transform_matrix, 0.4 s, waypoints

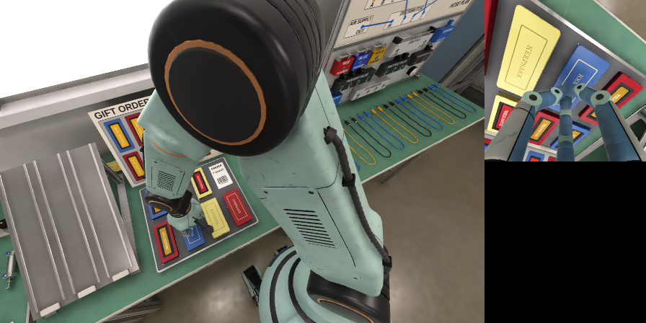R 277 231 878, 1 0 -100, 3 100 0, 0, tips 0 -4 146, 6 5 146, -6 5 146. Base. Head -28 56. Camera 35 177 1516, 49 -26 -83, -47 -88 0
matrix: -1.000 0.025 0.009 0.277 0.025 1.000 -0.004 0.231 -0.009 -0.003 -1.000 0.878; gripper: 0.000; thumb: 0.000 -0.004 0.146; index: 0.006 0.005 0.146; middle: -0.006 0.005 0.146
base: 0.000 0.000 0.000
head: -0.490 0.977

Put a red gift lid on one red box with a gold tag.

matrix: -1.000 0.026 0.006 0.282 0.026 1.000 -0.007 0.145 -0.007 -0.007 -1.000 0.880; gripper: 0.024; thumb: 0.000 -0.023 0.146; index: 0.021 0.013 0.147; middle: -0.021 0.013 0.147
